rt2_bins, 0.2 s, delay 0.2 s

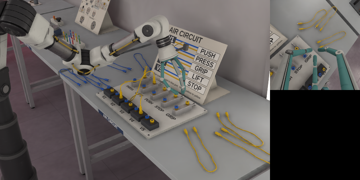R 359 -692 152, -12 -37 -92, -96 29 0, 24, tips 0 -18 200, 16 9 200, -16 9 200. Base. Camera -916 -1140 902, 78 41 -48, 43 -90 -7

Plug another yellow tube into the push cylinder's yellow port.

0 119 115 122 144 120 106 220 128 128 128 128 128 128 128 128 128 128 128 128
